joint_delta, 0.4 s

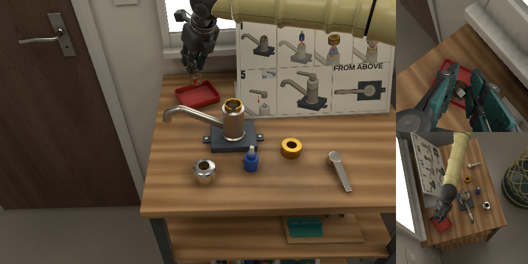R joints 106 16 74 61 95 65 33, 1038 -6 975, 44 10 -89, 23 -97 0, 21. Torso joints 504. Camera 272 209 1450, 70 -19 -69, -33 -94 -7

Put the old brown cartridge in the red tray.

R482492492487488478505479
